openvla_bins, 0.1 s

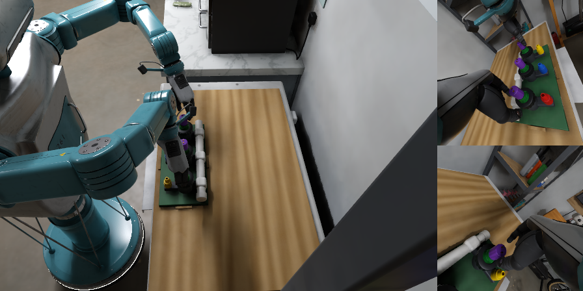R -109 88 895, -4 59 80, 30 77 -56, 27, tips 15 15 125, 15 71 126, 7 44 74. L -115 -110 1042, -3 60 80, -63 -63 45, 21, tips 15 -22 124, 14 -75 125, 6 -43 74. Base. Camera 900, 3 -60 -80

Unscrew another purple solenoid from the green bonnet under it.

125 123 132 128 128 128 38 128 129 128 128 128 128 128 128 128 132 132 125 128 128 128 46 128 128 128 128 128 128 128 128 128 128 128 128
